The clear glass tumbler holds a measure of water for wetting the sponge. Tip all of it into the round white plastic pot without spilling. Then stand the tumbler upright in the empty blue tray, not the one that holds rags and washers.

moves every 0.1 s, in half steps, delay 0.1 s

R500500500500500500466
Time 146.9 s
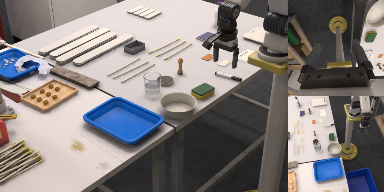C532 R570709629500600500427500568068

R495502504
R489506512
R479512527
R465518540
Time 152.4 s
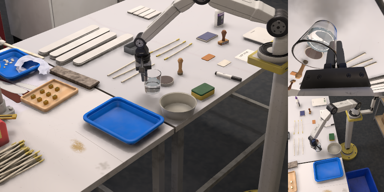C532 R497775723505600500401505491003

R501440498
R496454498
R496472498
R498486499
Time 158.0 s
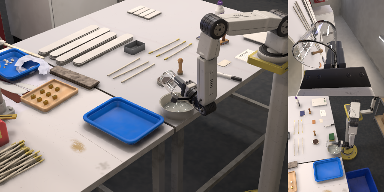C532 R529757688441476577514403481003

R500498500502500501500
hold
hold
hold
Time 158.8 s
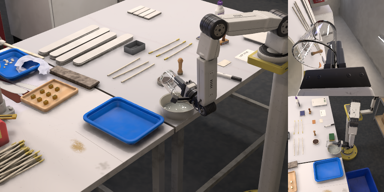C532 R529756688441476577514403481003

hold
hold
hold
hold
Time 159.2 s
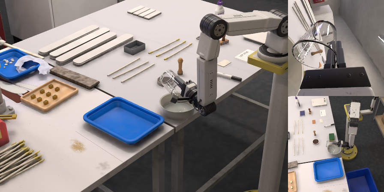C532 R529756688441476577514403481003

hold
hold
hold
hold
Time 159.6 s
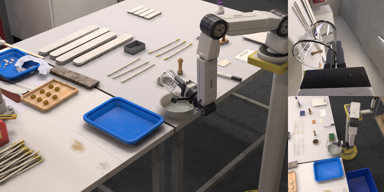C532 R529756688441476577514403481003

hold
hold
hold
hold
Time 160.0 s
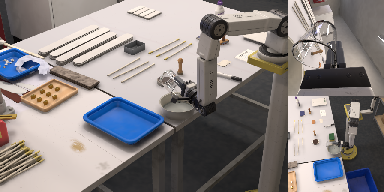C532 R529756688441476577514403481003

R499500502498500499500
R495500504494500494500
R492500511486500488500
R489500517477500483500
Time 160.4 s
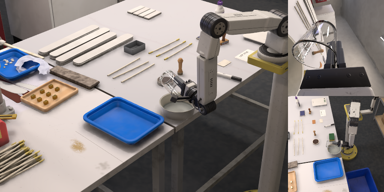C532 R528757689440483579510401486003

R488502518472500481500
R485504519471500478500
R483502518471500478500
R483502518469500477500
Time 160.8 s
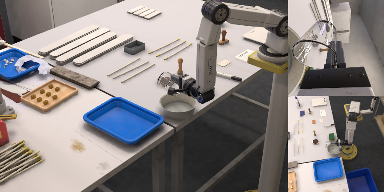C532 R526757693440507579496400505003

R483500518469500477500
R483496516469500477500
R476494507471500478500
R468492501471500478500
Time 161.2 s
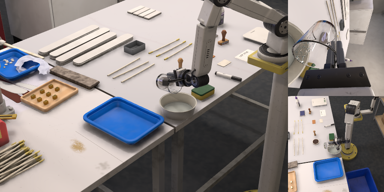C532 R522757696443535575479406528003

R461492493469502477500
R455492487469500477500
R448492479469500477500
R443494474469500477500
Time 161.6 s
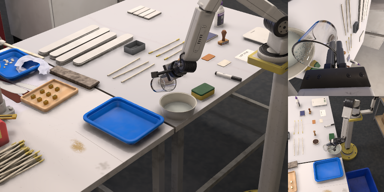C532 R513756694452560564463420548003

R438500467470500480500
R436504466470500480500
R439506465473500479500
R444506466473498479500
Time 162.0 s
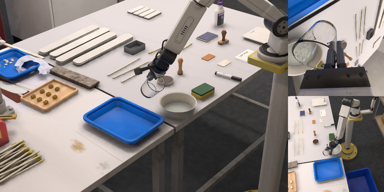C532 R500756688464580549452440564003

R446510465472498481500
R447514463472500481500
R449516459471500478500
R451514456469498477500
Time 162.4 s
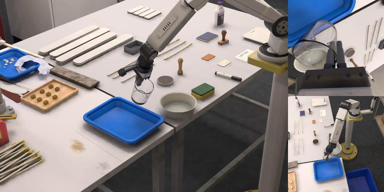C532 R487759679479594528444465575003

R453516457469498477500
R456520459469500477500
R462528461470500480500
R465536463473500483500
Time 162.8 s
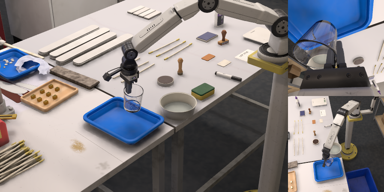C532 R479763671494599509440489579003

R474546473480500487500
R486556488489500492500
R495558497495500497500
R500550500
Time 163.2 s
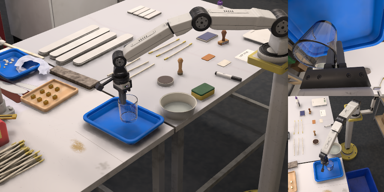C532 R475776666503600496440504580003

R502536501
R504522502
R502512501
hold
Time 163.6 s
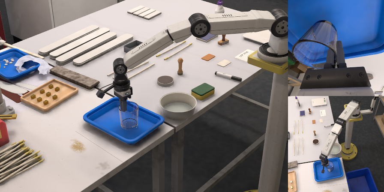C532 R475781666502600496440504580003

hold
R500502500500500500540
R500502500501500498540
R502502501501500498540
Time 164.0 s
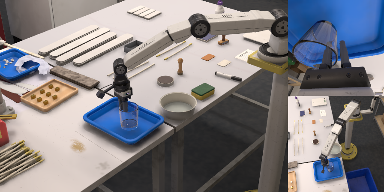C532 R475781666502600496440505580026

R502500501500500500531
R500500500
hold
R500500500
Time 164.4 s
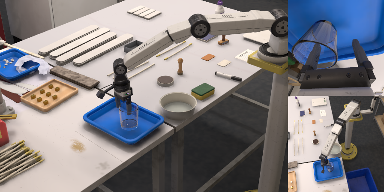C532 R475782667503600496440505580068

R500490500
R500478500
R500458500
R501442498
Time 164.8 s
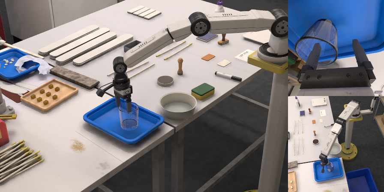C532 R475778667503600496440505580068

R500422500
R498410504
R498412504
R499426502
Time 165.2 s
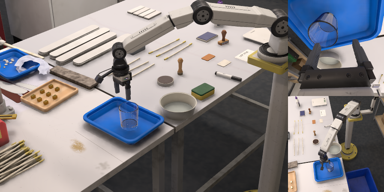C532 R475759667502600496440505580068

R500448500
R498468499
R500486500
R500496500
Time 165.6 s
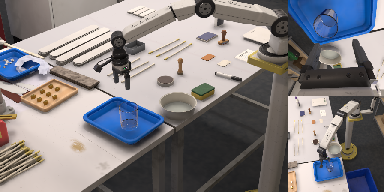C532 R475752667503600496440505580068

hold
hold
hold
hold
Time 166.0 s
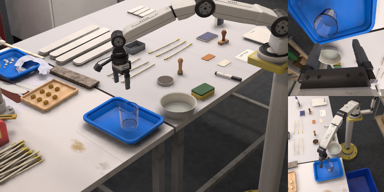C532 R475751667503600496440505580068

hold
hold
hold
hold
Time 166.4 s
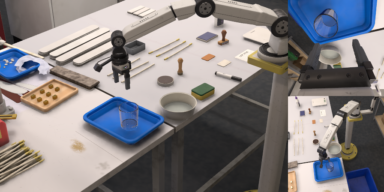C532 R475751667503600496440505580068

hold
hold
hold
hold
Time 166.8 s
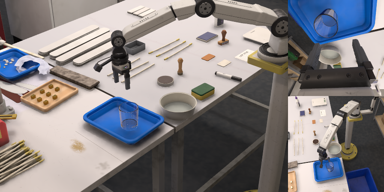C532 R475751667503600496440505580068

hold
hold
hold
hold
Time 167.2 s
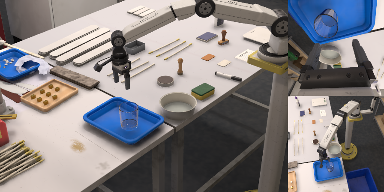C532 R475751667503600496440505580068

done
